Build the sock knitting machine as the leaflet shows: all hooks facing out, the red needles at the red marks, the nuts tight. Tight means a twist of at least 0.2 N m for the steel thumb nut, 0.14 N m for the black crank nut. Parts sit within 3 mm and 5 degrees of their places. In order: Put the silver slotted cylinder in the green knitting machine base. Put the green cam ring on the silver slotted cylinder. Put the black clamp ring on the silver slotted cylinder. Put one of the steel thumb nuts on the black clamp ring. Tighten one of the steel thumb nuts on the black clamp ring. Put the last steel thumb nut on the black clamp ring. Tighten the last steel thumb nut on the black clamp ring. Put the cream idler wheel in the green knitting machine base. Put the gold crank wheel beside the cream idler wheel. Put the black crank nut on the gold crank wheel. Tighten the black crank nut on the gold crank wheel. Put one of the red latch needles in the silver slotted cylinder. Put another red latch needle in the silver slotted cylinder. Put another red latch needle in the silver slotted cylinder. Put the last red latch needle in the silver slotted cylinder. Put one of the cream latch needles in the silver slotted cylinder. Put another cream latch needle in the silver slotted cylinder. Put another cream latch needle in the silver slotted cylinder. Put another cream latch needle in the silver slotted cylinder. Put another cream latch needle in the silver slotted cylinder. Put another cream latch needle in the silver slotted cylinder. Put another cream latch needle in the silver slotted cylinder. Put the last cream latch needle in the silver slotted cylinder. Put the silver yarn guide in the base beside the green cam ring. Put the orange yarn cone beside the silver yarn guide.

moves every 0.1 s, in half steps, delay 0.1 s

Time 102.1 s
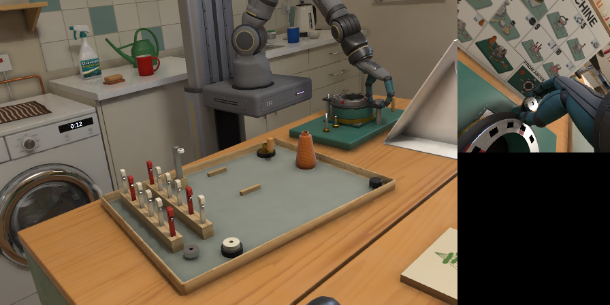C521 R591578527499600502563502423032t514518604i518562606m503563605e539482596

R504490498500378496500e445518413
R504492498500360494500t500499500
R502494498502350494500t501500500
R500496498502348494500
R498500498502346498500
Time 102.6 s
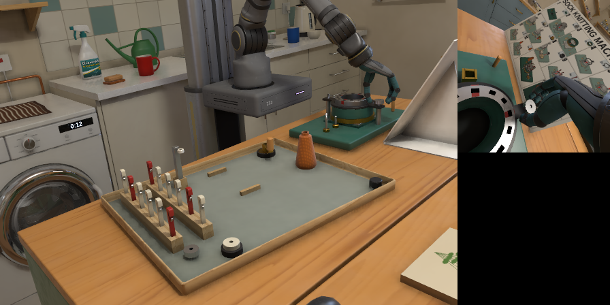C521 R592577527499600500600501491034t512516605i518562606m503563605e529486579

R496502498502346498500
R494502496502346500500
R496504496502346502500
R496506496502354502500t500503500i500496500m500498500
R496506498502394502500t500506500i500494500m500495500
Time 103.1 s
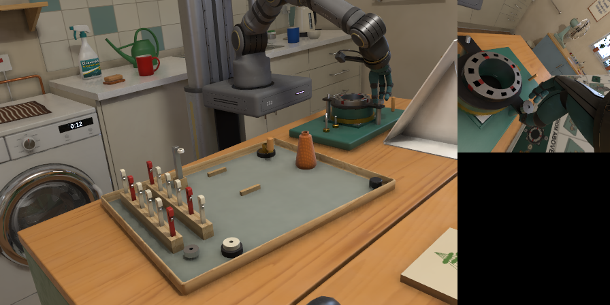C521 R592576526501600499558500581034t513516605i518562606m503563605e535504563

R496506500502438502500i500494500
Rt500505500i500494500m500495500
Rt500505500i500494500m500495500
Rt500500499i500498499m500495500
Ri500499499m500495500
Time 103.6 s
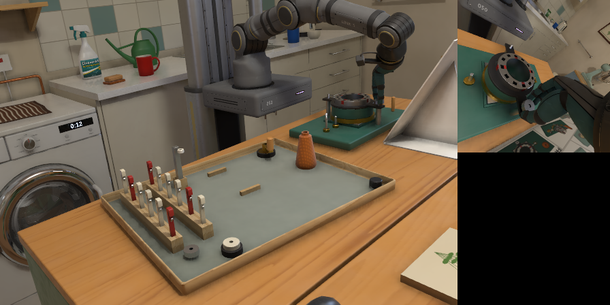C521 R592577526500600501515499599022t513521605i518556606m503556605e543517560

Rm500495500
R498502500500508500500t500505499i500495499m500500499
R498502500500546500500t500510499i499492499m500499499
R498502498500590500500t501512498i499492498e449412517
R498502500500628500500m500498499
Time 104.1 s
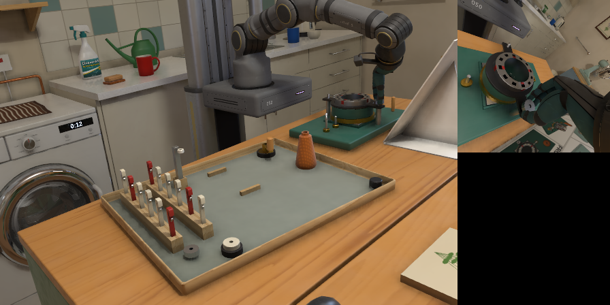C521 R592577526500600500525500597019t512522604i518554606m503554605e542516560

R498502500500646500500i500492498m500497499
R498502500500652500500t502512497i500491498
R498502500500654500500t503514497m500497499
R498504500500654500500t503515496i499490497m500497499
R498504500500654500500
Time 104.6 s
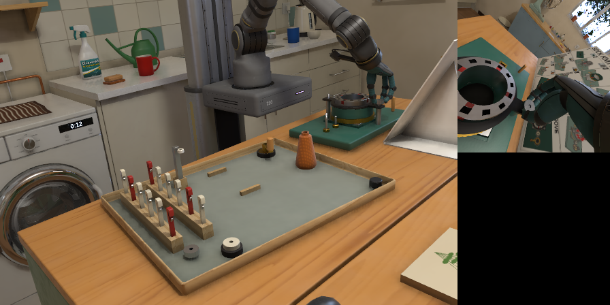C521 R592577527500600500594500535019t512522605i518554606m503553605e530494569

R496504500500654500500
R496504500500650500500
R496504500500632500500
R498504500498612500500
R498504502498594500500t504512496m501495498
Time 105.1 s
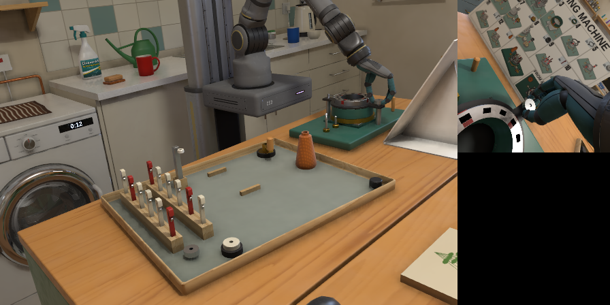C521 R591577527500600501581501441018t512524604i518555606m503554605e530482586

R500506502498588500500e596520607
R500506502498594500500e611542618
R500504500498600502500t501511497
R502502500496612504500
R502498500496628504500
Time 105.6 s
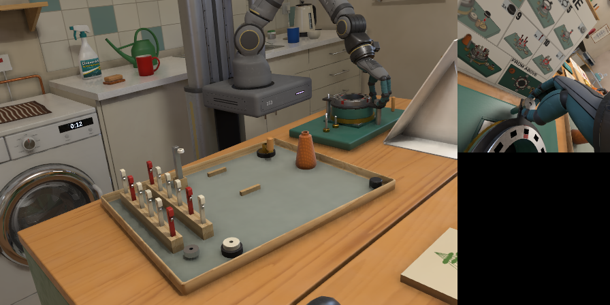C521 R591578527501600502529502404018t514524604i518556606m504553604e548485605

R504498500496640504500i499487496m500497499
R504498502496648504500
R504500502496652504500
R502500502496654506500
R502502502498654506500
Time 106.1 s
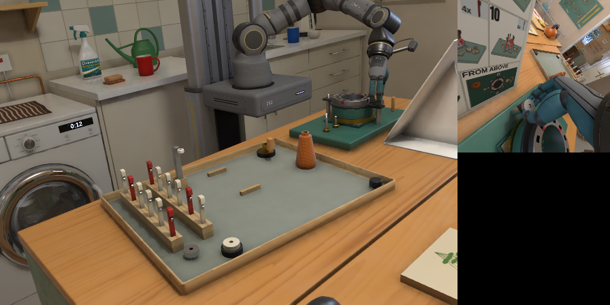C521 R592577527502600501439502421018t511522604i518554606m504553604e570511618

R502502502500654506500
R500502502500628506500t503507499i500495499m500498500
R500500502502584504500t501500500i500499500m500499500
R500500502502542504500t501498500i500501500m500500499
Rt501498500i500501499m500501499
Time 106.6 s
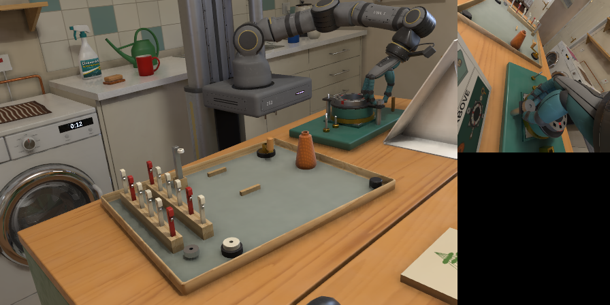C521 R592577526501600499400501494020t510522604i518555606m503554605e572525596

Rt501498500i500502499m500501499
Rt501497500i500503500m500502500
Rt501495500i500508500m500507500
Rt502497500i500506500
hold
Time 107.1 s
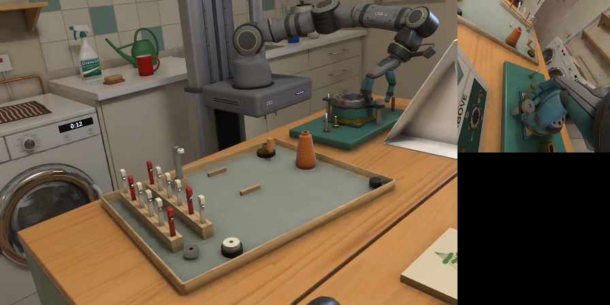C521 R592577527500600500400500498030t511517604i518561605m503559605e572526593

Rm500502501
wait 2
R500500498500458500500
R500500498500414500500e514470599
R500498500500378500500
R498498502498362500500
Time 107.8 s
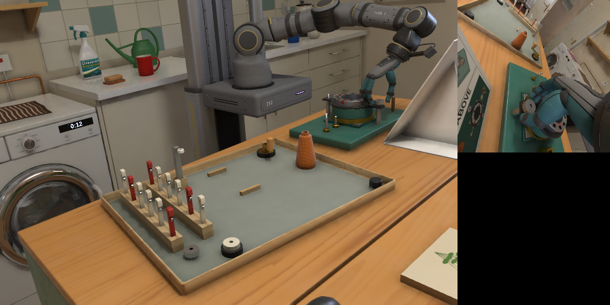C521 R592577526500600500402500482034t512516604i518563605m503563606e573524598

R496498502498358500500
R496500502498356500500
R496502502498356502500
R496504502498356502500
R496506504498356500500
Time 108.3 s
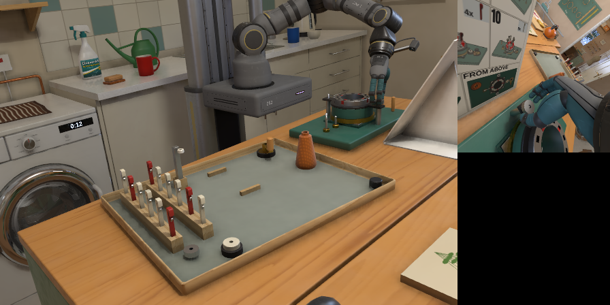C521 R592576526501600501456501410034t512516604i518563605m503563606e569509619

R496508504498358500500
R498502502498374498500e365384379
R502494502496390496500
R502492500496404496500e382448389
R502492498496410496500e394472398
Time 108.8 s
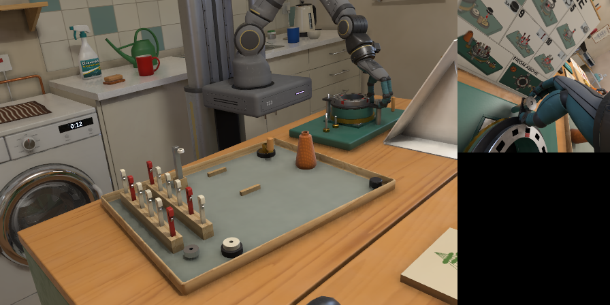C521 R591578527499600502542502409033t514517604i518563605m503563606e547485604

R500492496498408496500t498498501e411490409
R502490498498404496500e423502414
R502492498500392496500t498497501
R504494496500378496500t499497500
R502496496502366496500t500499500
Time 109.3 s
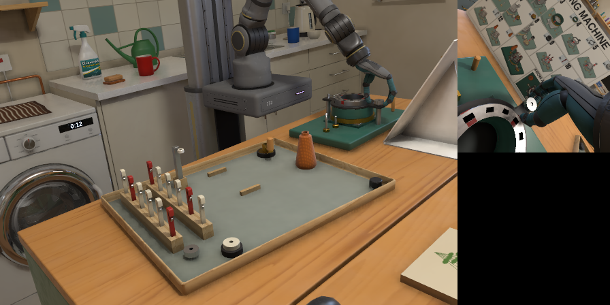C521 R591577527498600500587501452034t512516605i518563605m503563606e530482586

R500498496502360496500t501501500
R498500498504356498500
R496502498504356498500
R496502498504356500500
R496504496502358500500
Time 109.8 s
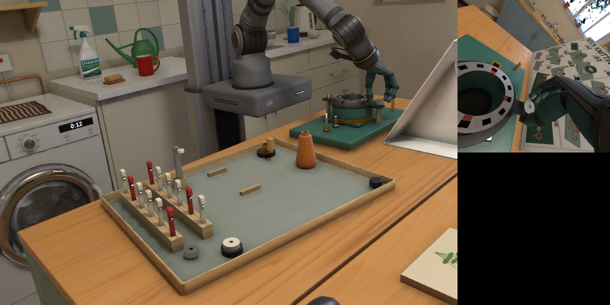C521 R592577527500600499591500541034t513516605i518563605m503563606e530493570

R496504498502358500500
R496506498500360502500t500503500i499499500m500498500
R496506500500390502500t500506500i499495500m500494500
R496506500500430502500t500506500i500495500
Rt500506500i500495500m500494500
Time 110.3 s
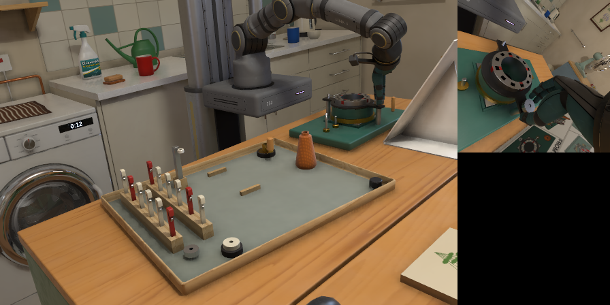C521 R592577526501600500522500598030t513519605i518562605m503561606e541515560

Rt500506500i500495500m500494500
Rt500500499i500495500m500494500
Rt500500499i500495500m500499499
Rt500508498i500498499m500498498
R500502500500502500500t501514497i500496498m500497498
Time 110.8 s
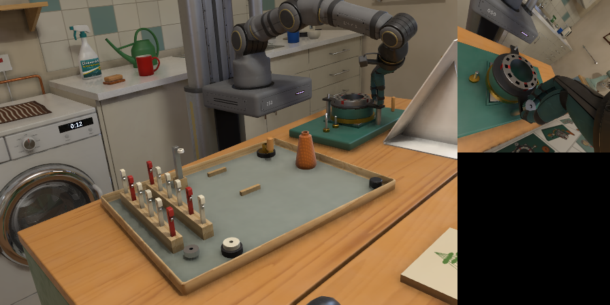C521 R591577526500600500507500600021t513521605i518555606m503555606e544519560

R500502500500532500500t502518495i500493497m500495498
R500502500500572500500
R500500502500610500500i499492498
R500500502500632500500e432384532
R500500502502640500500t501515496
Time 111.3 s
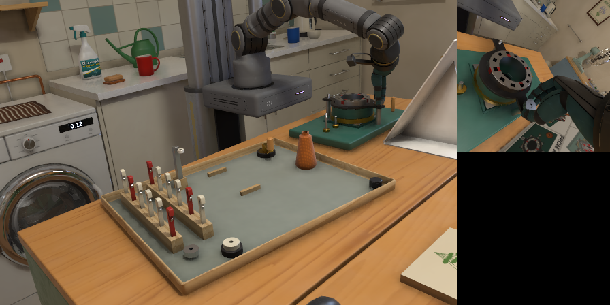C521 R592577526500600500543500590019t513524604i518556605m503554605e539511560

R498500502502642500500
R498502500500644498500
R498502500500644500500
R498502500500644500500
R498502500500642500500
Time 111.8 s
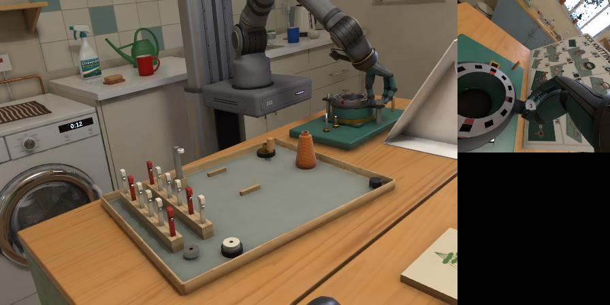C521 R592577527500600501599500517019t512523605i518555605m503554605e528491572

R496502498498632500500
R496504498498618500500
R496504498498606500500
R498504500498596500500
R498504500498588500500e583504593
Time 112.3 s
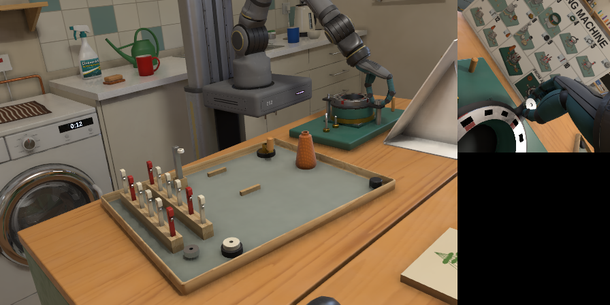C521 R591578527500600501578501438018t513525604i518557605m503555605e530482587

R498502498498582500500t501512496i499489497m501493498
R498504498498584502500e604538608
R498504498498600502500
R498500498498618504500
R500496498496632504500
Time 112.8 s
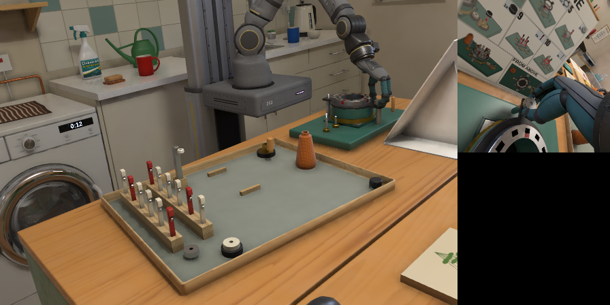C521 R591578527501600502529502404018t514525604i517557605m504554605e548485605

R502496498494640504500m500496499
R502496498494642504500
R502498500496642504500t499515496m500498499
R500498500498642504500
R498498500498644506500
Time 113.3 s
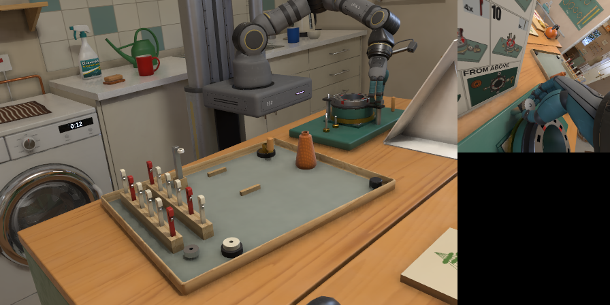C521 R592578527502600501440502420018t511523604i517555605m504553605e570511619

R498500500500644506500
R496498502500634506500t503511497i500494498m500497499
R496498502502596504500t502503500i500498500m500499500
R496498502502554504500t501499500i500501500m500500499
Rt501498500i500501500m500501500
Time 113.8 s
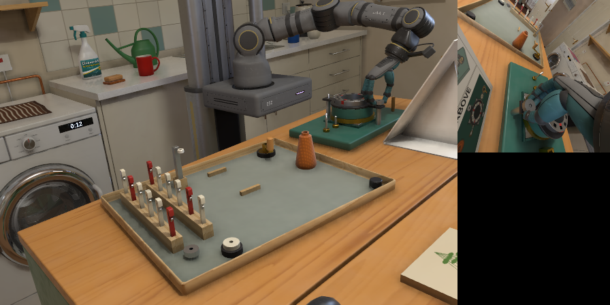C521 R592577527501600499400501492020t509522605i517555605m503555605e573524597

Rt501498500i500502500m500502500
Rt501498500i500503500m500503500
Rt502495500i500506500m500507500
Rt503494500
Rt502497500
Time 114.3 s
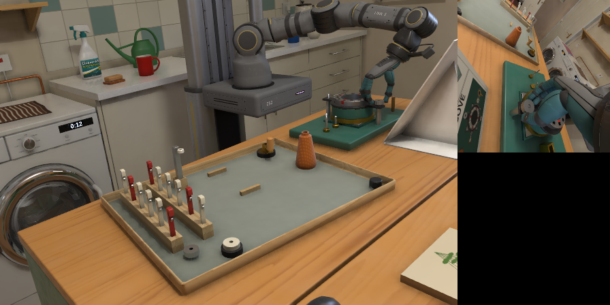C521 R592577527500600500400500497030t510517605i517560605m503560605e572526594

Rt502499500m500502500
Rt501501500
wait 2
R502500498500456500500
R502498498500412500500e514472597
R504498498500376500500
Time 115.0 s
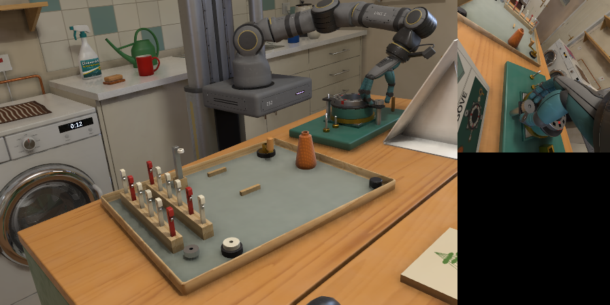C521 R592577526500600500401500488034t512516605i517562605m503563605e572525595

R502498500498360500500
R500500500498354500500
R498502502498358502500t500504500i500497500m500497500
R496504504496394502500t500506500i500495500m500495500
R498504502t500506500
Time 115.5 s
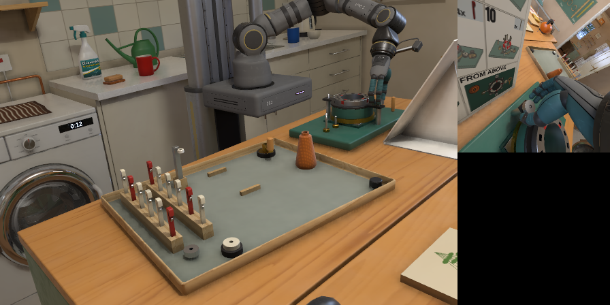C521 R592577526501600501448501414031t513518605i517561605m503561605e571513617

Rt500505500i500495500m500495500
Rt500505500i500495500m500495500
R498502500500498500500t500500499i500495500m500495500
Rt501505498i500497499m500499499
Rt502518495i500489497m500496498
R500504500t503529489i499483493m501492496
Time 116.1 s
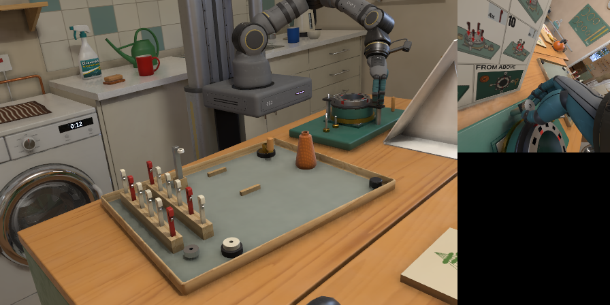C521 R592577527500600499465499406021t513522604i518556606m503555605e568507621

Rt503531487i499480492m501490496
Ri499479491m501489496
hold
Rt503530486i498480492
hold
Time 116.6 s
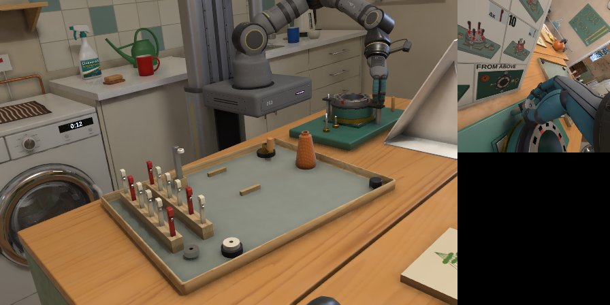C521 R592577527500600499465500406017t513525604i519554605m504554605e568508621

hold
R498502498500516500500
R498502498500534500500
R498502498500550500500
R498502500500554500500
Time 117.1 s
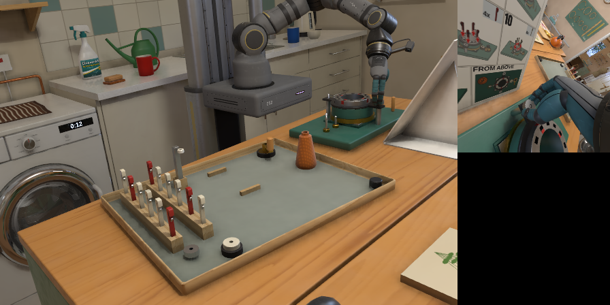C521 R592577527500600499456500410017t514525604i515555605m504555605e569509620

R498502500500542500500
hold
hold
Rt501530486
hold
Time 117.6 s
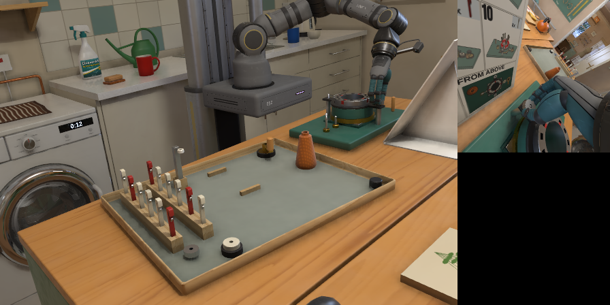C521 R592577527500600499438500422017t514525604i515555605m504555605e571514617

hold
R498502500500522500500e508520492
R498502500500544500500
R498502500500562500500
R498502500500570500500
R498502502500574500500
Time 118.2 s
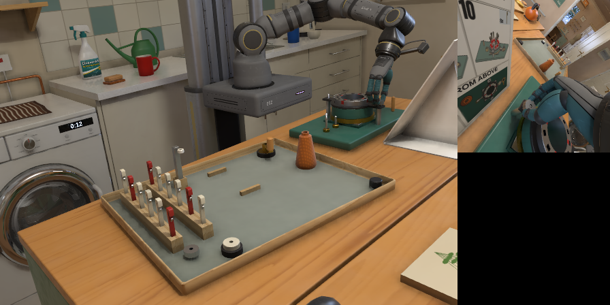C521 R593577526500600499422500437018t512525604i516555605m504555605e573518614

R498502502502576500500
R498502502502576500500
R498502502502572500500t503523491i501484495m500492497
R498502502502552500500t501508498i501495499m500497499
Rt501499500i499501500m500501500
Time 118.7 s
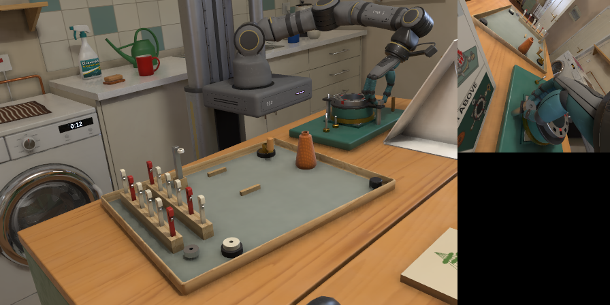C521 R592577526500600499402500481018t509525604i517555605m503555605e573524600

Rt502499500i499502500
R500502502500504500500t502499500i499502500m500502500
R500502500500502500500t501498500i499502500m500503500
Rt501493500i499505500m500506500
Rt502493500i500507500
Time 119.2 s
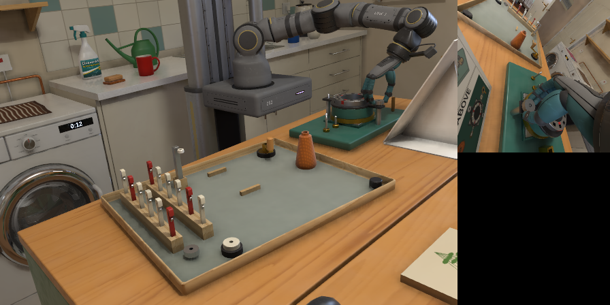C521 R592577527500600500400500490024t510522604i516558605m503558605e572526595

Rt502495500i501505500
Ri502501500
Rt501500500
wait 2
R500500500500458500500
R500498500500416500500e510470598
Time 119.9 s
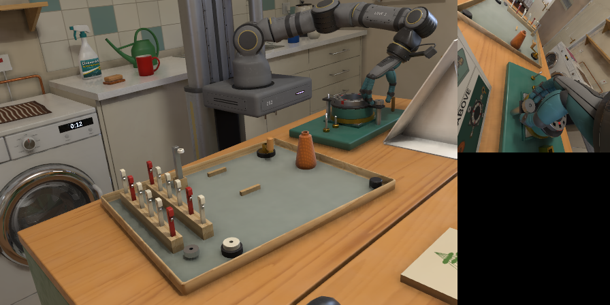C521 R592577526500600500400500490034t512516604i518563605m503562605e572526595

R500498500500380500500
R498498500498366500500
R496502500498360500500
R496504502498366502500t500502500i500497500m500497500
R496506504498400502500t500505500i500494500m500495500
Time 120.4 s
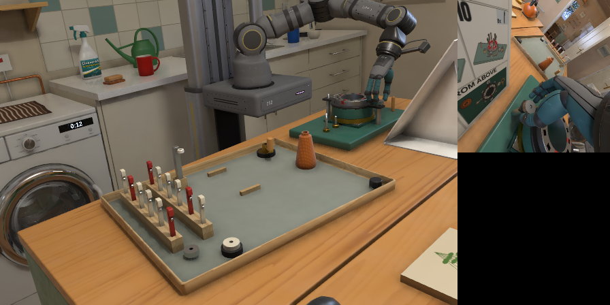C521 R593577526501600500429501429034t513516604i518563605m503562605e572517615

Rm500495500
Rt500504500i500494500m500495500
Rt500504500i500494500m500495500
Ri500494500m500495500
R500502500500498500500t500499500i500499499m500497500
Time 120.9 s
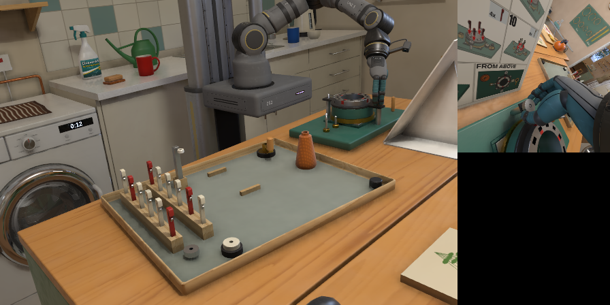C521 R592577527500600500466500406022t513521604i518556606m503556605e568507621

Rt501511497i499491497m500497498
Rt502523492i499484494m500493496
Rt503531487i499478491m500490495
Rt503529488
Ri498478491m501489496
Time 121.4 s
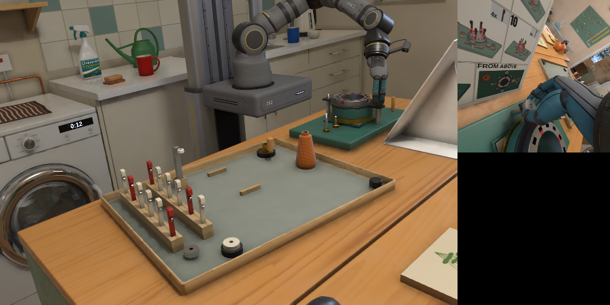C521 R592577527500600500467500406017t514524604i520554605m503554605e568507621

hold
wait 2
R500500500500518500500
R500500500500536500500
R500500500500550500500
R498500500500552500500
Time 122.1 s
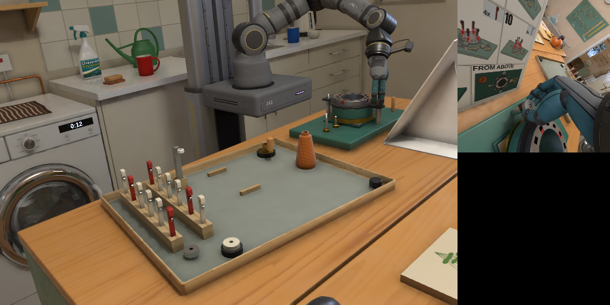C521 R592577527500600500457500410017t513524604i520553605m503554605e569509620

R498502500500540500500e517536487
hold
Rt507529487
hold
hold
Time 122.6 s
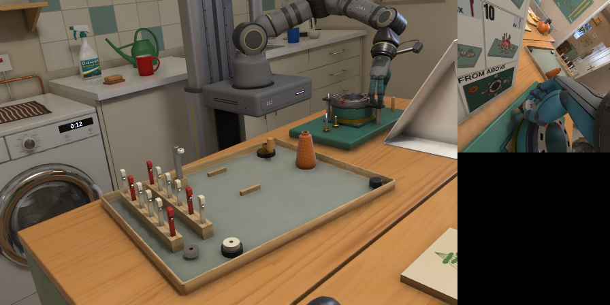C521 R592577527500600500439500421016t510524604i520552605m503554605e572515618

hold
R498500500500522500500
R498500500500542500500
R498500500500560500500t509529487
R496500500500564500500t508522492i497484494m500491496
R496500500500550500500t504508499i498495499m500497499
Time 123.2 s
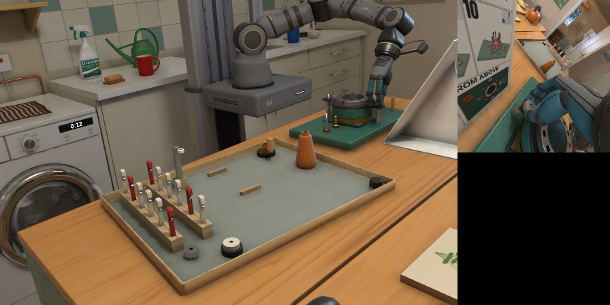C521 R592577526500600499424500435016t509525603i521552605m504554605e573518615

Rt501499500i500501500m500501500
R498500502t501499500i500502500
Rt502499500i500502500m500502500
Rt501498500i500502500m500502500
Rt502495500i499505500m500505500
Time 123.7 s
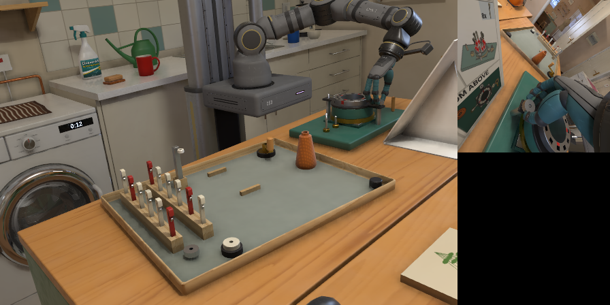C521 R592577527500600499414499449021t509522604i521555606m503556606e574521610

Rt503493500i499508499m500506500
Rt503495501i497507500
Ri498503500
Rt501500500
Ri499499500
Ri499500500
hold
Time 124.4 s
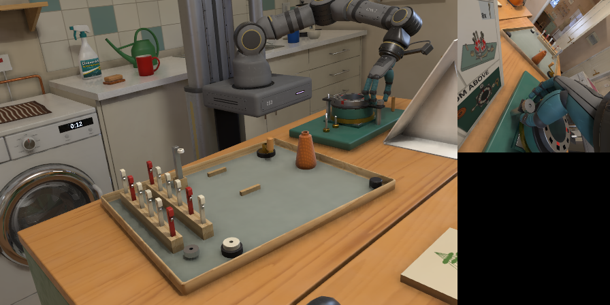C521 R592577527500600499414500449034t512516604i518562605m503563606e574521609

hold
R500488498
R500472498
R500462498
R498462500
R498474500
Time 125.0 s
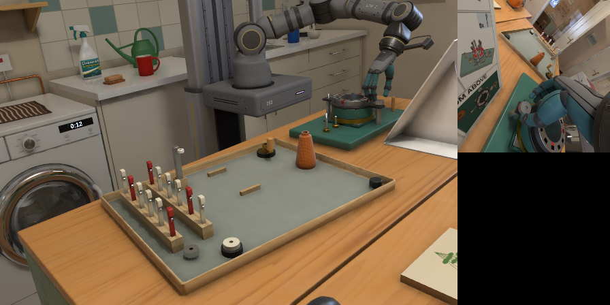C521 R592573526500600499414500449034t512516604i518563605m503563606e573520609

hold
R500494500
hold
hold
hold
